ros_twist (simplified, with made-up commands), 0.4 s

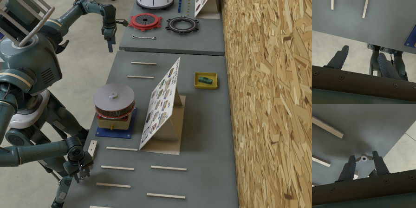R 340 -384 849, 0 0 -100, -71 -71 0, 40. L 330 332 1052, 0 0 -100, 3 -100 0, 70. Base. Camera 769 -1126 2019, -10 72 -68, 99 12 -1

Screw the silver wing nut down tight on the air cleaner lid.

right_twist: {linear: {x: 0.004, y: 0.021, z: 0.070}, angular: {x: 0.00, y: 0.00, z: 0.21}}
right_gripper: {position: 0.030}
left_twist: {linear: {x: 0.000, y: 0.000, z: 0.000}, angular: {x: 0.00, y: 0.00, z: 0.00}}
left_gripper: {position: 0.070}
cmd_vel: {linear: {x: 0.000, y: 0.000}, angular: {z: 0.000}}
